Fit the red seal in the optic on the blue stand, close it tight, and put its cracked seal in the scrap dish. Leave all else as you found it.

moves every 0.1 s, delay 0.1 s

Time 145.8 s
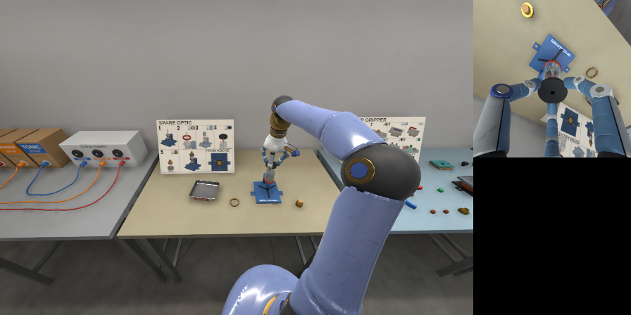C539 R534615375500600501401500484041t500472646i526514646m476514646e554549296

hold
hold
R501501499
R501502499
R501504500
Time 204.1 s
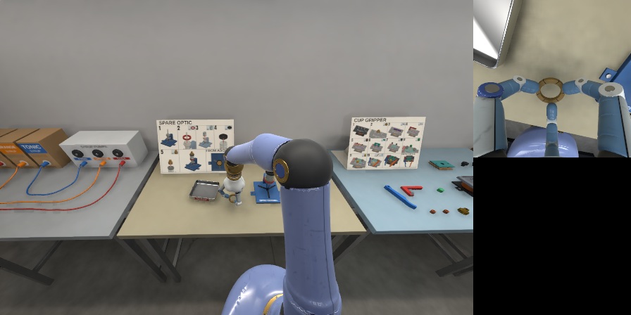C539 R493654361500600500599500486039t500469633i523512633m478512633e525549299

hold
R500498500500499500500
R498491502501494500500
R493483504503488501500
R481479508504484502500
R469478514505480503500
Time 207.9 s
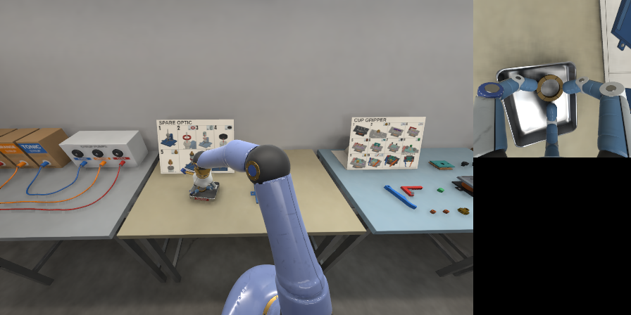C539 R452658380482594527567491574049t500464639i527514635m474515635e514560311

R500471499t500494505
R499462499500499501500t500499501
R501456498502499501500t500499500
R504456495503500502500t500501499
R509461486503501502500t500500499
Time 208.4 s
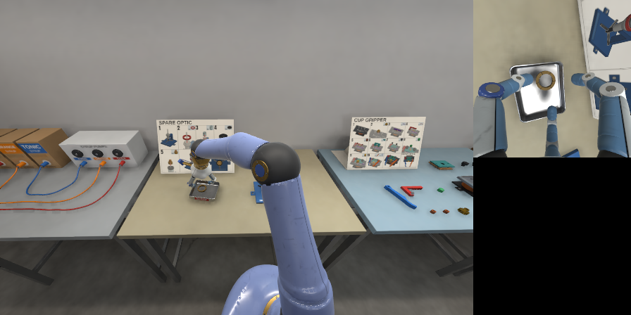C539 R452640380481594529566490574070t500457646i537521645m463521645e518553303

R514468477503500502500
R518477470503500502500
R520484468503500502500
R517490474502500502500
R512494482501500501500
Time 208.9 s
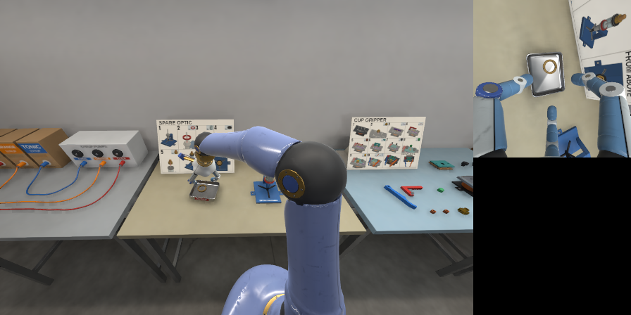C539 R461626367477590536567488573070t500457645i537521645m463521645e526542284

R506498491
R502499497500500500500
hold
hold
hold
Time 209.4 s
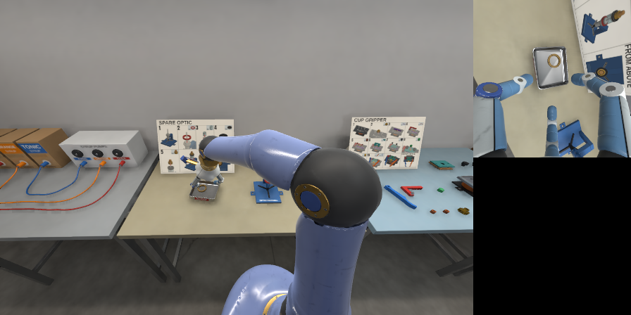C539 R463625363476590536567488573070t500457645i537521645m463521645e527541281

hold
hold
hold
hold
hold
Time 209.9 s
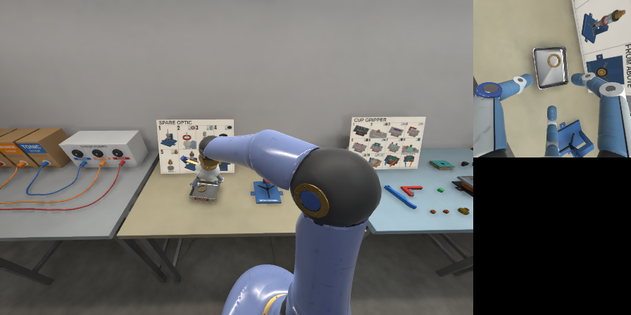C539 R463625363476590536567489573070t500457645i537521645m463521645e527541281

hold
hold
hold
hold
hold
R500500500
done
